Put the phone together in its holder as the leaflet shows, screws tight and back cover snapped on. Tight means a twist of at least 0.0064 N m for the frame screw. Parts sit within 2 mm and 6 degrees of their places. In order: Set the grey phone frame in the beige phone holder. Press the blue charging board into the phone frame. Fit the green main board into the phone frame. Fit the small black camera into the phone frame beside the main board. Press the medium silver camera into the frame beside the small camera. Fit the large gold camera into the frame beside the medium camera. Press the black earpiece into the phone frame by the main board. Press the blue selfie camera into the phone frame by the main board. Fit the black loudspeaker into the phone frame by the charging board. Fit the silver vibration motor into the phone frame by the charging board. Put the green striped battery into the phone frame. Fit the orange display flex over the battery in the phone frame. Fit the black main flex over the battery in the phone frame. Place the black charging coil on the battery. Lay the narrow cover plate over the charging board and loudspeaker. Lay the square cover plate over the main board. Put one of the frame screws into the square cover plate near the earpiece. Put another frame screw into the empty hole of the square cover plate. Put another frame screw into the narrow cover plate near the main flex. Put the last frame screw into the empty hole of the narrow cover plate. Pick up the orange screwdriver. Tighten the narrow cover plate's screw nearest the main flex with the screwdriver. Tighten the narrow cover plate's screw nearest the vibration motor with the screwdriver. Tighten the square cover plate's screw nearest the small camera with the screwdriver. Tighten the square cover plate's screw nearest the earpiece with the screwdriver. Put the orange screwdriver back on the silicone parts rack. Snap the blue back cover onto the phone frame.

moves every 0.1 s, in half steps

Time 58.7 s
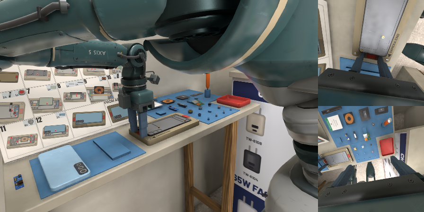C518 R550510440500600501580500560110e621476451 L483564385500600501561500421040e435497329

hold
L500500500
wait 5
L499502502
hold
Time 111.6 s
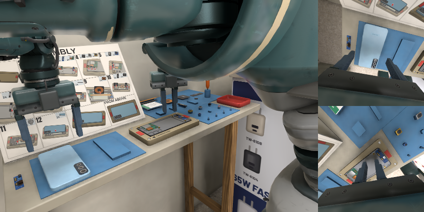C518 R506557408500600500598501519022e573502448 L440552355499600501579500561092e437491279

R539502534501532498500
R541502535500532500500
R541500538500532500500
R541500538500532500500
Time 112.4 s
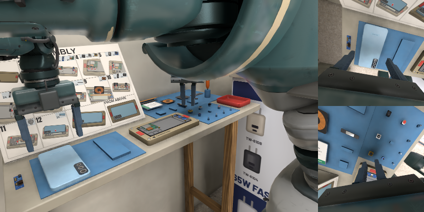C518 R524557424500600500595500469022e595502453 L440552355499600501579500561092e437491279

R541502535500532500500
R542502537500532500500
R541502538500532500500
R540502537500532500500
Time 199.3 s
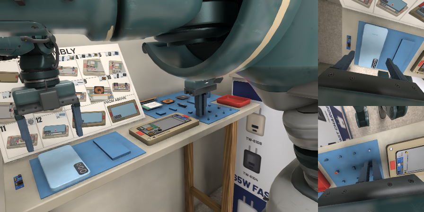C518 R534566420500600500421500439008e602514450 L440552355498600501579500561092e437491279

hold
hold
R500500500500500500497
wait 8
R499494502
R499490502
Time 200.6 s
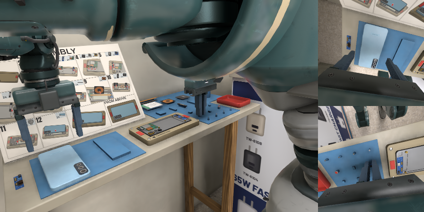C518 R534565420501600500421500439008e602514450 L440552355498600501579500561092e437491279

R499490502
R498490499
R495488496
R490486493
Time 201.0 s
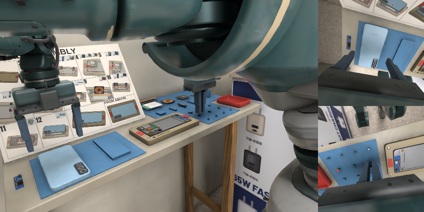C518 R533562420500600500421500439008e601513451 L440552355498600501579501561092e437491279

R489486492
R487486490
R487486490
R486488489
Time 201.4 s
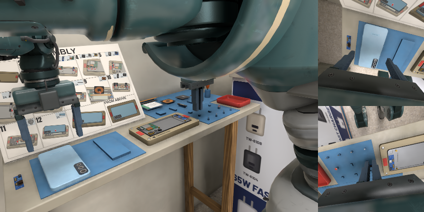C518 R530559418500600500421500439008e597512451 L440552355498600501579501561092e437491279

R472492481
R456496472
R448500466
R448500463
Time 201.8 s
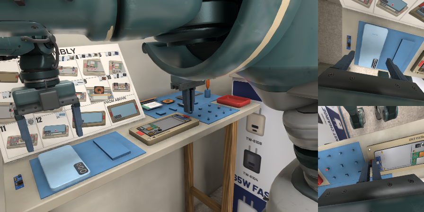C518 R521559412501600500421500439008e587513449 L440552355498600501579501561092e437491279

R448500463
R448500463
R449502465
R451502466
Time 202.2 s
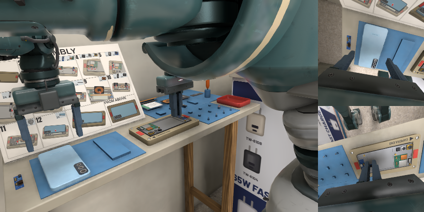C518 R512559405501600500421500439008e573514445 L440552355498600501579501561092e437491279

R452500464
R452498464
R450500463
R451502466
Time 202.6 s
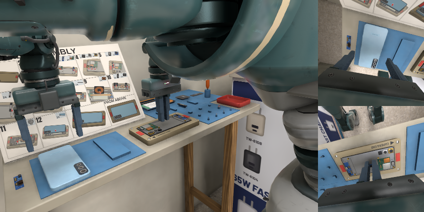C518 R500559396501600500421500439008e562514439 L440552355498600501579501561092e437491279

R451502466
R454500465
R465502474
R475504484
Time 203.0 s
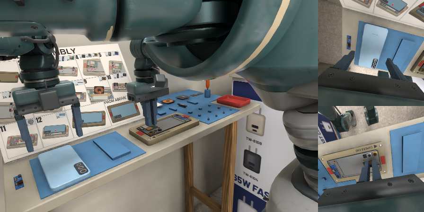C518 R491559390501600500421501439008e552514432 L440552354498600501579501561092e437491279

R481504488
R484504488
R489506492
R494506498
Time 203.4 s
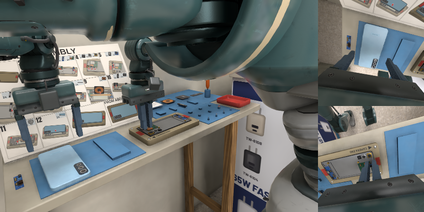C518 R488561388501600500421500439008e550514430 L440552354498600501579500561092e437491279

R497504500
R497504498
R498504496
R500504497
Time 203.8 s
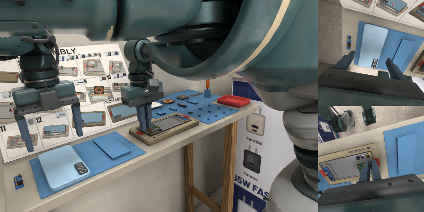C518 R488561388501600500421500439008e549514429 L440552355499600501579500561092e437491279

R500504500
hold
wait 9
R500502500
R501504498
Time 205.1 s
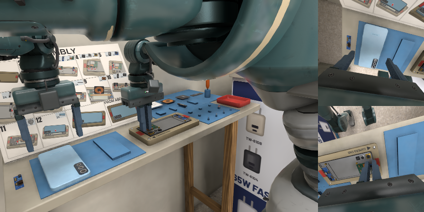C518 R488562388501600500421500439008e549514429 L440552355498600501579500561092e437491279

hold
hold
R500502500
hold
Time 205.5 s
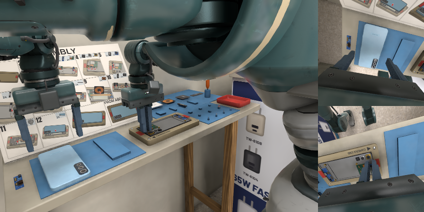C518 R488563388501600500421500439008e549515429 L440552355498600501579500561092e437491279

hold
hold
hold
R498502499
hold
R500500500
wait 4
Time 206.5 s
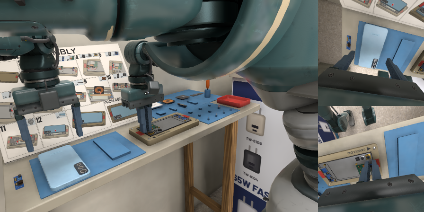C518 R488563388501600500421500439008e549515429 L440552355498600501579500561092e437491279

R500500500500500500505
hold
hold
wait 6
R500498500
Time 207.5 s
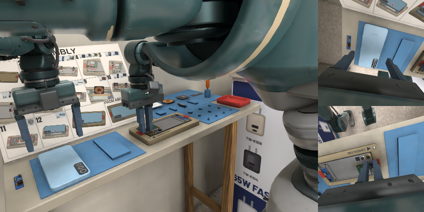C518 R488563388501600500421500439013e549515429 L440552355498600501579500561092e437491279

hold
R500496500
R500494500
hold
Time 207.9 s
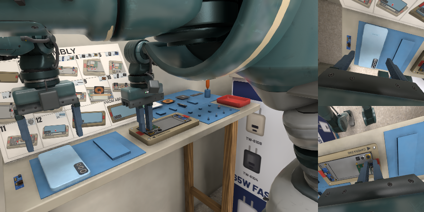C518 R488562388501600500421500439013e549514429 L440552355498600501579500561092e437491279

R500498500
hold
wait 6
R500500500500500500487
R498500499
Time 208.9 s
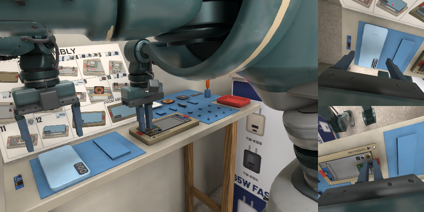C518 R488562388501600500421500439013e549514429 L440552355498600501579500561092e437491279

R497500498
R497500498
R496500499
hold
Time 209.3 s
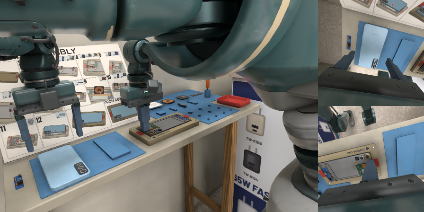C518 R487562387501600500421500439000e549514429 L440552355498600501579500561092e437491279

R498500499502498501500
hold
R500502500500500500500
hold
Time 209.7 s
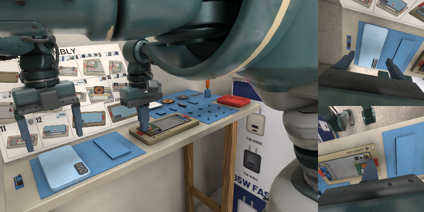C518 R487562387500600500421500438000e548514429 L440552355498600501579500561092e437491279

R500504500
hold
R500502500
R500502500
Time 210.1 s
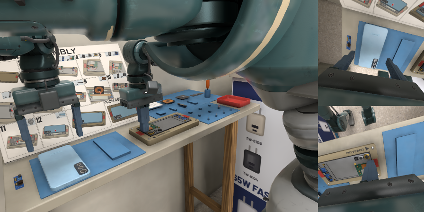C518 R487562387500600500421500439000e548514428 L440552355498600501579500561092e437491279

hold
R500502500
hold
R500504500
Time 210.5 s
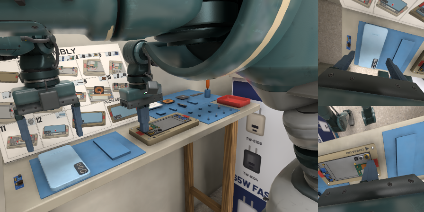C518 R487562387500600500421500439000e548514428 L440552355498600501579500561092e437491279

hold
hold
R500504500
R500506500
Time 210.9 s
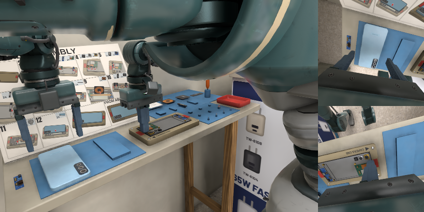C518 R487563387500600500421500439000e548514428 L440552355498600501579501561092e437491279

hold
hold
R500508500
hold
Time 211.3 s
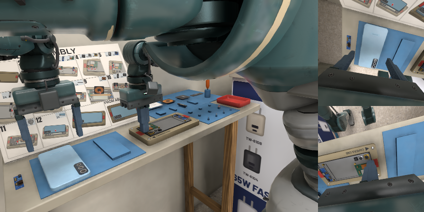C518 R487563387500600500421500439000e548514428 L440552354498600501579501561092e437491279

R500500500
hold
hold
hold
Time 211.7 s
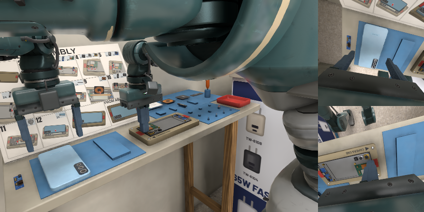C518 R487562387500600500421500439000e548514428 L440552355499600501579500561092e437491279

hold
hold
R500492500500500500519
R500484500
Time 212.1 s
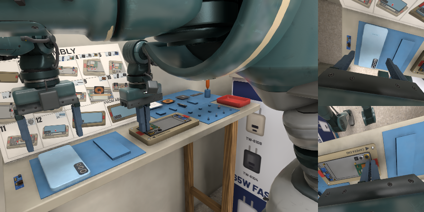C518 R487561387500600500421500439008e548514428 L440552355498600501579500561092e437491279

R504482508
R510486517
R512488524
R514488525
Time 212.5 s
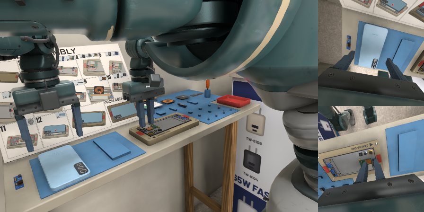C518 R489558391500600500421500439019e550513431 L440552355498600501579500561092e437491279

R520494540
R528498553
R533502560
R535502561
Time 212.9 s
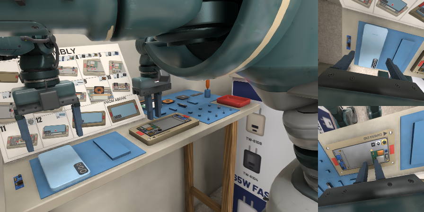C518 R495558402500600500421500439019e558512438 L440552355499600501579500561092e437491279

R533502562
R534502565
R533502562
R535500561
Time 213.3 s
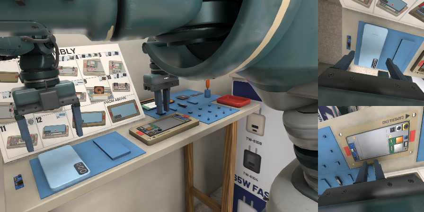C518 R502558415500600500421500439019e569511444 L440552355499600501579500561092e437491279

R534500558
R534500558
R533500560
R530500560
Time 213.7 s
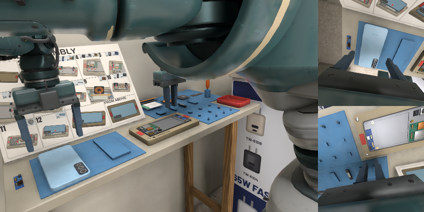C518 R509558428500600500421500439019e580510449 L440552355499600501579500561092e437491279

R531502558
R535504561
R536502562
R533502560
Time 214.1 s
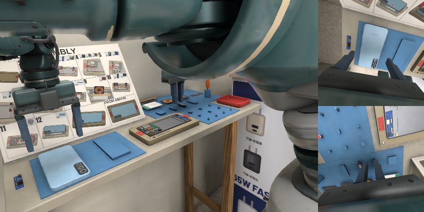C518 R516559441500600500421500439019e589509451 L440552355499600501579500561092e437491279

R524504545
R516508529
R512512521
R512514521
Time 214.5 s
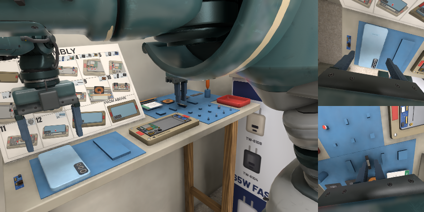C518 R520561447500600500421500439019e594509452 L440552354499600501579500561092e437491279

R509512514
R505508506
R502506501
R500506503
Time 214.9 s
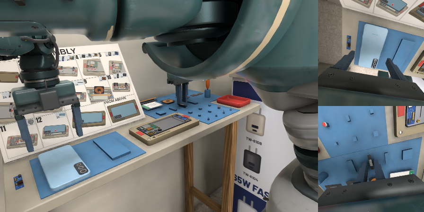C518 R521562449500600500421500439019e596509452 L440552355498600501579500561092e437491279

hold
hold
R500500500
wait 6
R500502500
R500506500
R500510500
